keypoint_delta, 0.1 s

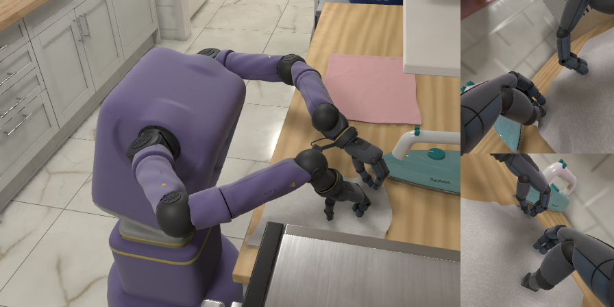R 218 813 818, -1 100 0, 97 1 22, 53, tips 17 6 106, 26 74 107, 7 74 107. L 310 812 918, 30 92 -25, -68 40 62, 1, tips 17 -32 105, 26 -49 107, 7 -49 107. Camera 1730, -4 61 79, 100 6 0

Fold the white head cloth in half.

R500502500496501499505501501t500499500i500500500m500500500 L500502499498502504504498498t500502500
